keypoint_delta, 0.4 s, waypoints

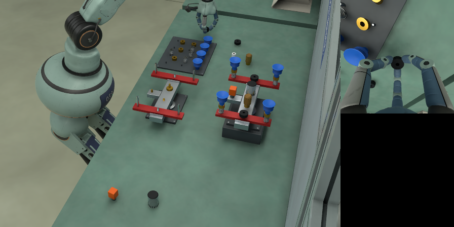R 155 1184 1921, 0 100 0, 26 0 97, 23, tips 0 -19 146, 18 10 146, -17 10 146. Base. Camera 1230, -1 66 75, 100 1 0

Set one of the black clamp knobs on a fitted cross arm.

R455439374504500514494500485t500517492i477488486m522487487 B500500500
